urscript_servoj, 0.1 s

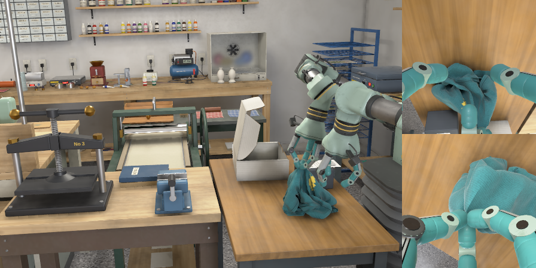R joints 121 15 -100 106 -106 94 65, 465 -1 154, 27 3 -96, -96 7 -27, 0, tips 0 -9 144, 7 2 143, -7 2 143. L joints 121 49 -98 113 -93 98 65, 434 178 179, 8 -26 -96, 87 49 -6, 50, tips 0 33 147, 28 -16 147, -29 -16 147. Torso joints 261. Base. Camera 848 1256 622, -6 -96 -27, -100 7 -3
servoj([2.1132, 0.2665, -1.7477, 1.8568, -1.8418, 1.6332, 1.1300]) # right
rq_move(255) # right
set_thumb([0.000, -0.009, 0.144]) # right
set_index([0.007, 0.002, 0.143]) # right
set_middle([-0.007, 0.002, 0.143]) # right
servoj([2.1141, 0.8553, -1.7028, 1.9769, -1.6190, 1.7038, 1.1280]) # left
rq_move(166) # left
set_thumb([0.000, 0.033, 0.147]) # left
set_index([0.028, -0.016, 0.147]) # left
set_middle([-0.029, -0.016, 0.147]) # left
set_torso([0.261])
set_base([0.000, 0.000, 0.0000])

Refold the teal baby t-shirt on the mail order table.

servoj([2.0468, 0.2559, -1.7881, 1.8000, -1.8712, 1.5960, 1.0982]) # right
rq_move(228) # right
set_thumb([0.000, 0.009, 0.132]) # right
set_index([-0.016, -0.009, 0.125]) # right
set_middle([0.017, -0.010, 0.124]) # right
servoj([2.1171, 0.8507, -1.7060, 1.9762, -1.6235, 1.7083, 1.1284]) # left
rq_move(165) # left
set_index([0.029, -0.016, 0.147]) # left
